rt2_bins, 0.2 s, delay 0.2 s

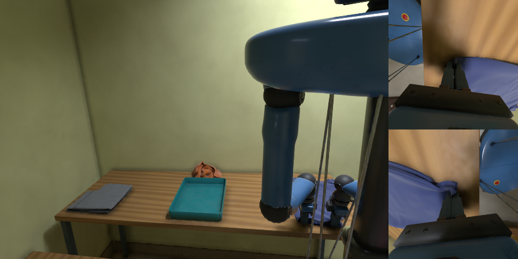R 351 -55 20, 22 4 -97, -98 1 -22, 5. L 359 70 19, 20 -4 -98, 98 1 20, 8. Base. Camera -693 332 746, 95 21 -25, 19 -98 -7

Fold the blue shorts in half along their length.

0 127 128 138 128 134 128 255 126 128 138 129 133 128 242 128 128 128
